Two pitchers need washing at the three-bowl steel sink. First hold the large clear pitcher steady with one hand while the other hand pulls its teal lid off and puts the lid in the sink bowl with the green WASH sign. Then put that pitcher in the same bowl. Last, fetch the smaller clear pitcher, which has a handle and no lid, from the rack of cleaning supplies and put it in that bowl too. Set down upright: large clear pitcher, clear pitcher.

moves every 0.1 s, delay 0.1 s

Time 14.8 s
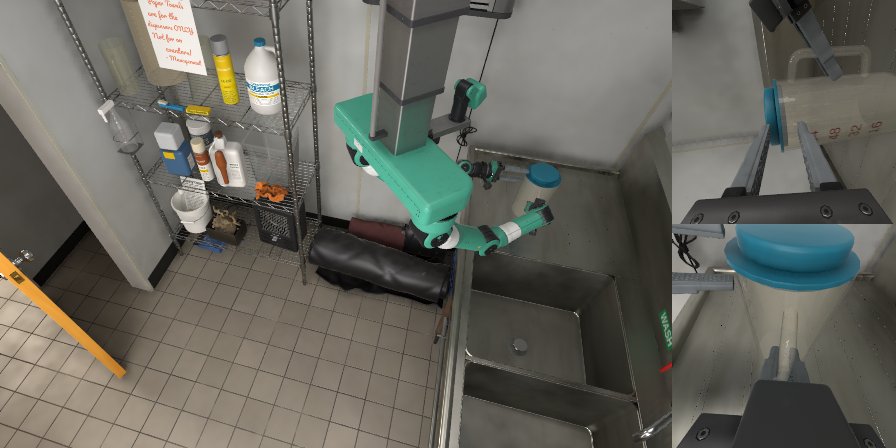C550 R699810539531559575592500462013e625780469 L689786556599506490494600501036e569793547

hold
L503500500
hold
L501500500
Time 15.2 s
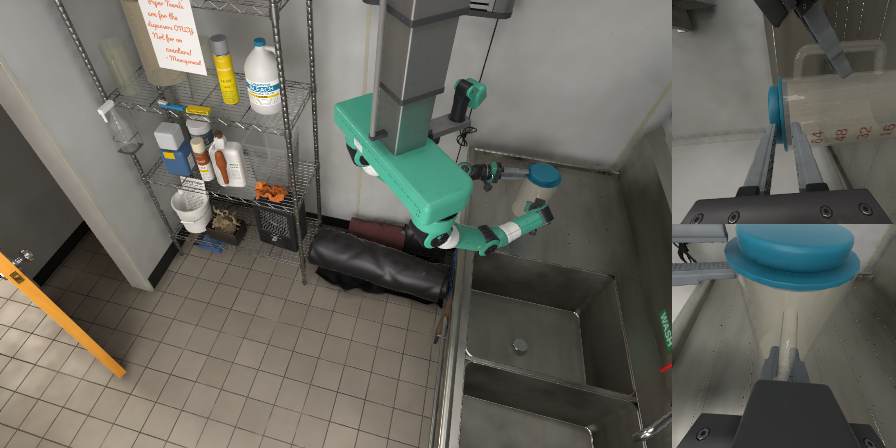C550 R699810539531559575592500462013e625780469 L690785556600500491500600500020e569793547

hold
L501500500500500500480
hold
hold
hold
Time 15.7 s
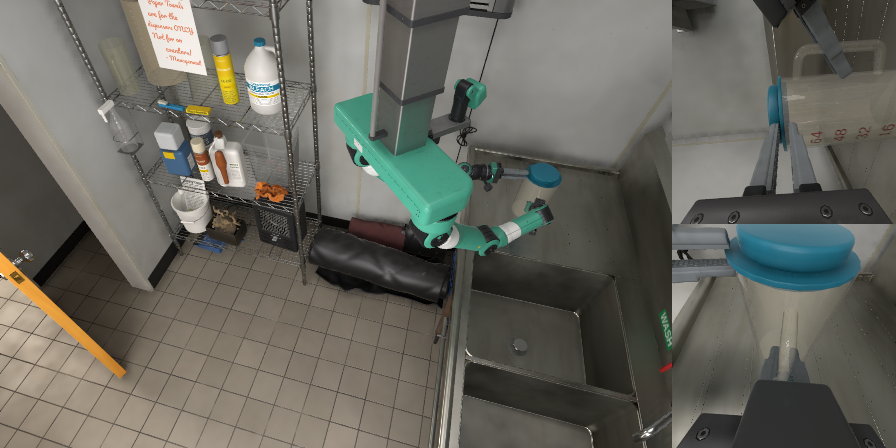C550 R699810539531559575592500462013e625780469 L690785556600500491500600500007e569793547

hold
hold
L500499499
L500492500
L499484500
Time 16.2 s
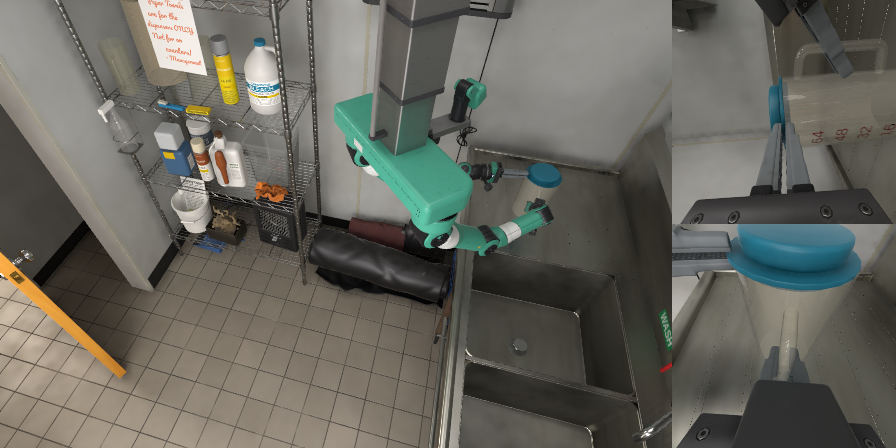C550 R699810539531559575592500461013e625780469 L690785556600500491500600500004e570793547

L499476500
L499473501
L499479500
hold
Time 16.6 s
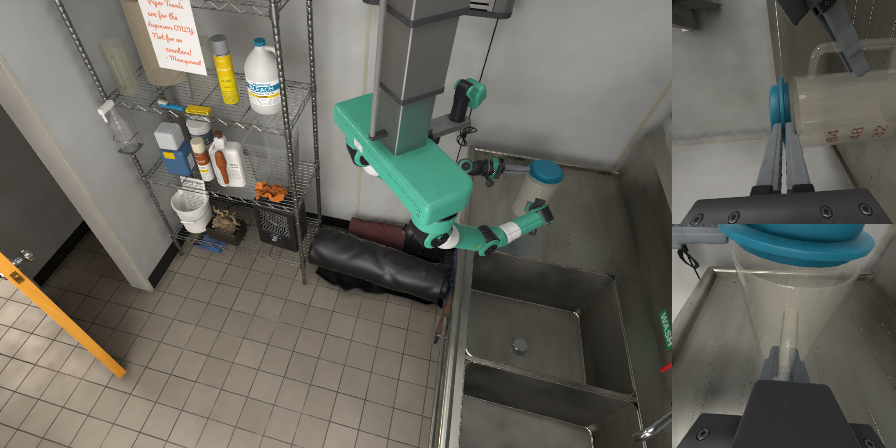C550 R699810539531559575592500462013e625780469 L690779556600500491500600500004e570792547

L500495500
hold
hold
hold
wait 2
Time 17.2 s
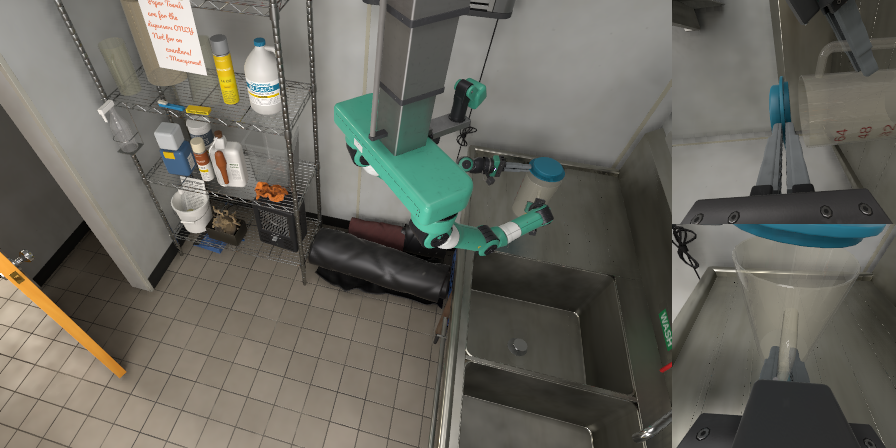C550 R699810539531559575592500462013e625780469 L690777556600500491500600500004e571792547

L500500499
hold
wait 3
L484500507499496493500
L466501514498492487500
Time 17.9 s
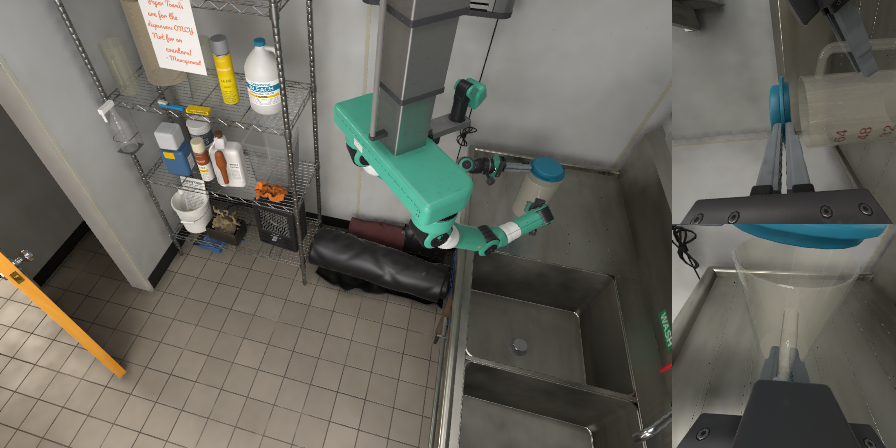C550 R699810539531559575592500462013e625780469 L690777556600500491500600500004e571792547

L449502521497487482500
L441503523497483481500
L436505525497480483500
R499500500 L435508525498479485500
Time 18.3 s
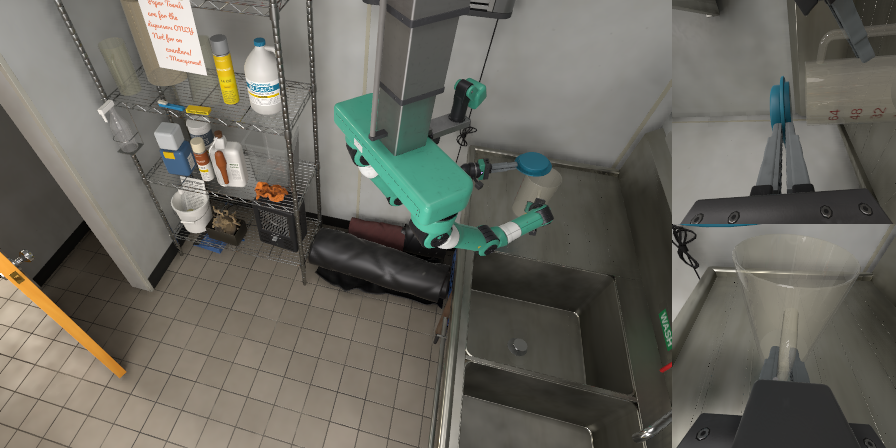C550 R699810539531559575592500462013e625780469 L676778562598483504517599499004e559800544

R499497500 L445509522498482489500
R499494500 L460506515499488493500
R500490500 L478503508500493496500
R501487500500500500500
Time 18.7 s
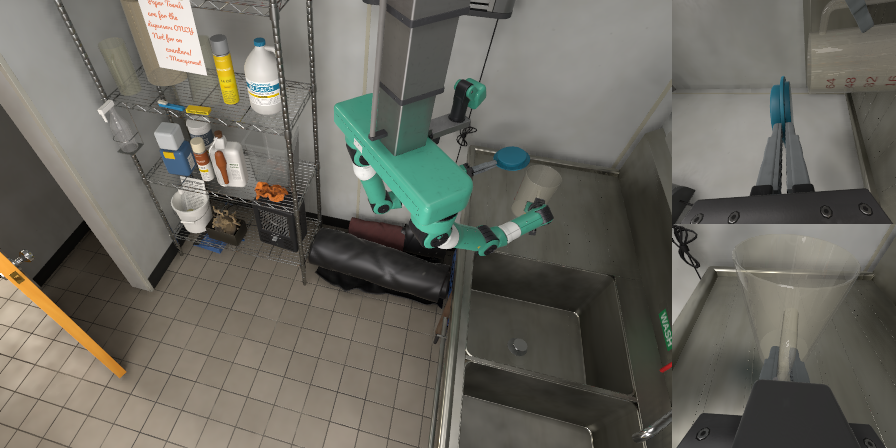C550 R698810539530559574592501462013e625780469 L659780568594473522528596501004e544807540

R501486500
R501486500
R501486500
R501489500
